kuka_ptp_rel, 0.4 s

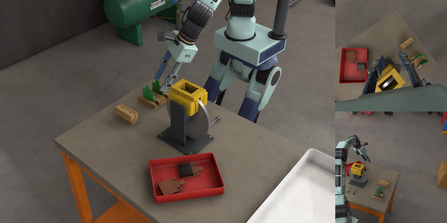R joints -35 37 -19 71 -15 63 42, 653 142 1085, 32 -33 -89, -31 -92 23, 50. Torso joints 355. Camera 1369 983 1839, -51 -58 -63, -74 67 -2

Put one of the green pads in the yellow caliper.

PTP_REL {A1 7.78, A2 -3.27, A3 -2.31, A4 8.84, A5 10.44, A6 -2.26, A7 11.13}
